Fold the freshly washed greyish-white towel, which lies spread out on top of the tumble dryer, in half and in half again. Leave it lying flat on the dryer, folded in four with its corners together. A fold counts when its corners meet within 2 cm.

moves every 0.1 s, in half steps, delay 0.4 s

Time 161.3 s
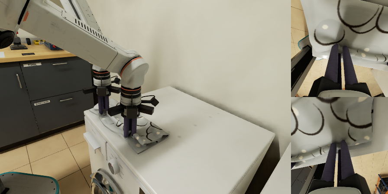C526 R494598369499600501594501465014e416491326 L463599404500600500594500465015e407458433

R503498503 L501500503
hold
hold
L498500499500500500504
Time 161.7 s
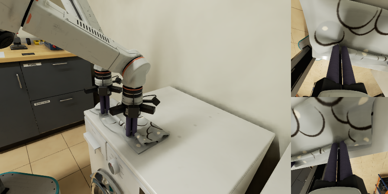C526 R495598370499600501594501465009e417492327 L464599405500600500594500465010e408459434

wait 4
R500494500501500498500 L499492502
R502486501501500496500 L501486503503500499500
R501480503502500494500 L501480503503500497500
R501474503502500494500 L499476502502500494500e492490499
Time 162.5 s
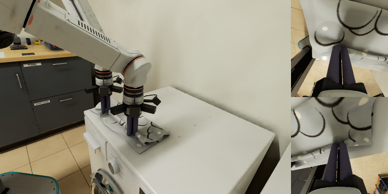C526 R495598370499600501594501465009e417492327 L464599405500600500594500465010e408459434

R501470503502500494500 L501472503502500494500
R503470503504500495500 L503470503504500495500
R503470503504500495500 L503472503504500495500
R503472503504500495500 L504472501505500493500
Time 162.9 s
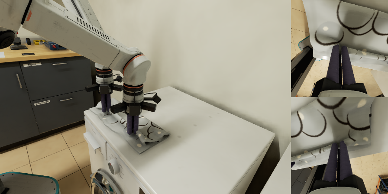C526 R496596371502600502594499465009e416489327 L465596406502600501594499465010e405456434

R503470503502500494500 L503472503505500493500
R503470503502500494500 L503470503504500495500
R503472503504500495500 L501472503504500495500
R503476503504500495500 L501474503502500494500e489494502
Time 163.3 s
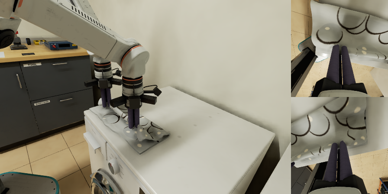C526 R497589372506600504593496465009e414484326 L466590407506600503593496465010e401452432

R502480501 L501480503501500496500
R502484501501500496500 L501484503501500496500
R500488500 L500490500
hold
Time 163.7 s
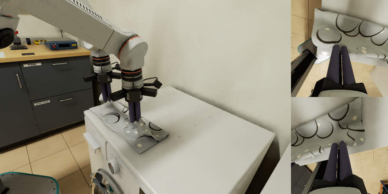C526 R498583373510599506593493465009e412481325 L467584407510599506593493464010e396449431

hold
hold
hold
R498498499
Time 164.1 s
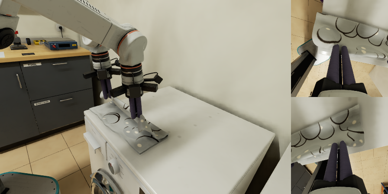C526 R499581373512599507593491465009e411479324 L467581408512599507593491464010e395448431

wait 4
R500492500501500498500 L501490503501500498500
R501484503 L505484504
R502478505503500497500 L504480506503500497500
R504478506504500495500 L506476507504500495500
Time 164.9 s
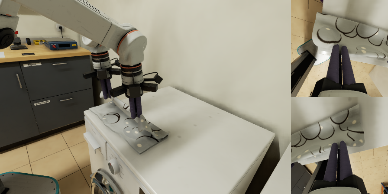C526 R499581373512599507593491465009e411480324 L467581408512599507593491464010e395448431

R505476504502500494500 L506474507
R506472507501500496500 L506474507503500497500
R507470509504500495500 L509472510504500495500
R507470509504500495500 L509470510503500493500
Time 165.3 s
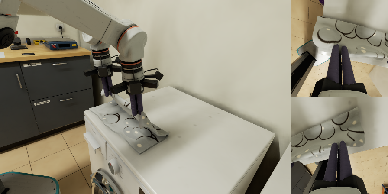C526 R500577374514599509593490464009e410478324 L469578409515599508593489464010e392447431

R506468507502500494500 L507468509502500494500
R505466508502500494500 L507466511504500495500
R507464509505500493500 L508464512505500493500e490494503
R509464510505500493500 L511464511505500493500
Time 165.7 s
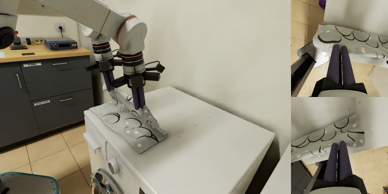C526 R502571376517598511593487464009e409476324 L471572411518598510592487464010e389445431

R507462509503500493500 L510464512505500493500
R507462509503500493500e500500496 L510464512505498493500
R509460510505500493500 L510462512503500493500
R510460508505500493500 L508462512505500493500
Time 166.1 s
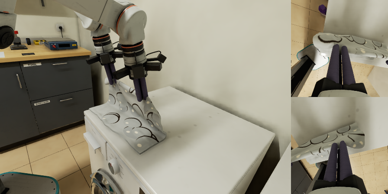C526 R504564379522597513592484464009e407473324 L474564414522597513592484463010e385442432

R509460510505500493500 L508460512505500493500
R507462509505500493500 L508460512505500493500
R509462510503500493500 L510460512505500493500
R509462510503500493500 L510462512505500493500
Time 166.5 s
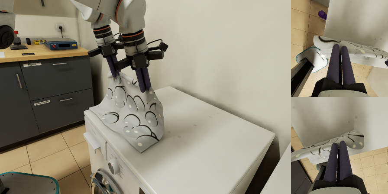C526 R507556381527595516591480463009e406471323 L476557417527595516591480463010e380440431

R509462510505500493500 L510464514505500493500
R509462510505500493500 L508462512503500493500e492494504
R508464507503500493500 L507464509503500493500
R507466509503500493500 L507466511504500495500
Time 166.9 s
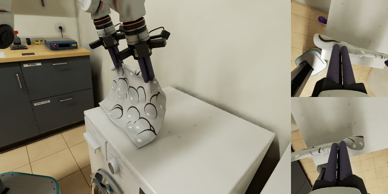C526 R509548384532593518590477463009e404469324 L479548420532593518590477462010e376439431

R507468509504500495500 L508466512504500495500
R507468509503500497500 L509468510504498495500
R507472509501500496500 L507470509
R506474507502500494500 L505472508501500496500
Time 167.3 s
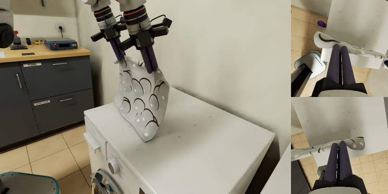C526 R511540386536591521589473462009e403467324 L481541423536591520588474462010e373437431

R504474506 L505474508502500494500e500500511
R504474506501500496500 L504476508
R504480506501500496500 L504478508503500497500
R503484503 L504482506
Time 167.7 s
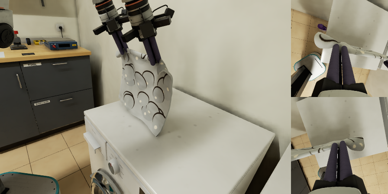C526 R514534388539589522588472462009e403467325 L484535425538590522588472462010e371436431

L502490501501500498500
R499494497
L496498499
R497498497501500498500
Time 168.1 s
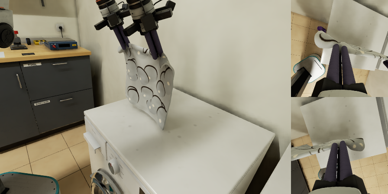C526 R515530390540589523587470462009e403468327 L485530427541588523587470461010e370436433

hold
hold
hold
hold
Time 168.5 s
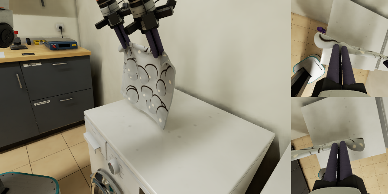C526 R515530390541588523587470462009e403467326 L485530427541588523587470461010e370436433

hold
R499496497
hold
hold
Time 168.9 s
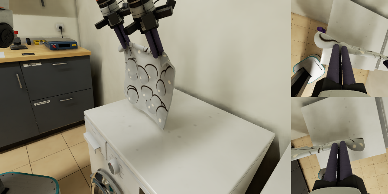C526 R515530390541588523587470462009e403467326 L485530427541588523587470461010e370436433

hold
hold
hold
hold
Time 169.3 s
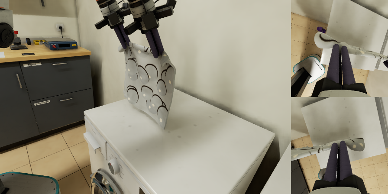C526 R515529390541588524587470462009e403468326 L485530427541588523587470461010e370436433

hold
hold
hold
hold
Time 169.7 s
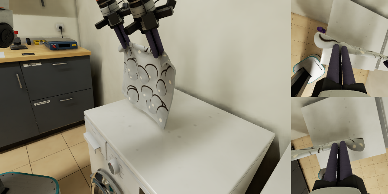C526 R515529390541588524587470462009e403468326 L485530427541588523587470461010e370436433

hold
hold
hold
hold
